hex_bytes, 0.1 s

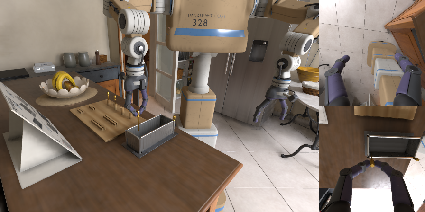R -74 300 595, 2 100 3, 69 -4 72, 7, tips 0 -11 146, 0 12 146. L 482 350 666, 0 100 0, -98 0 -19, 113, tips 0 65 146, 0 -65 147. Base. Camera 481, 1 42 91, 100 -3 0

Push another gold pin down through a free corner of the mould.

7AE7EA823800800800FFF8008008008008008008027FB8018008008001B9800800800800800800800800800
